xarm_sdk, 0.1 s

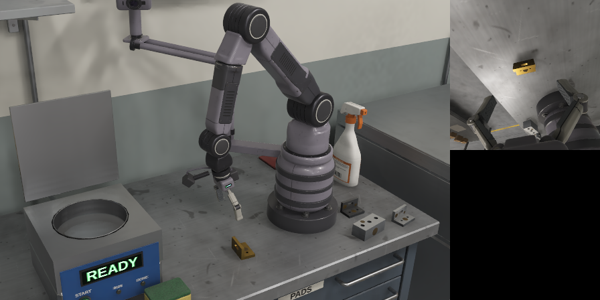R 252 -157 140, -14 17 -98, -76 -65 0, 92. Camera 1498 133 919, -88 -21 -43, -24 97 1
arm.set_servo_cartesian([252.0, -157.4, 140.5, 179.8, 12.6, -49.9])
arm.set_gripper_position(850)

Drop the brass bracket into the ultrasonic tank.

arm.set_servo_cartesian([247.4, -151.9, 117.1, 180.0, 14.4, -49.8])
